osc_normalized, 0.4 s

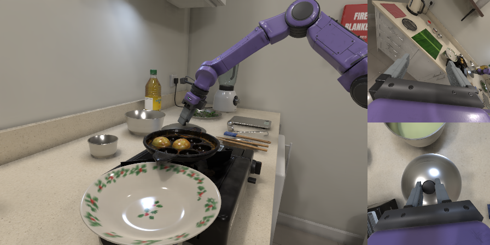R 446 -688 95, 27 -33 -91, -78 -63 -1, 33. L 434 423 363, 77 -50 -41, -32 -85 42, 94. Camera 763 110 319, -35 -90 -26, -93 35 5

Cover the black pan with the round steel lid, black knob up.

[0.038, 0.087, 0.170, 0.000, 0.000, 0.000, 1.00, 0.000, 0.000, 0.000, 0.000, 0.000, 0.000, -1.00]
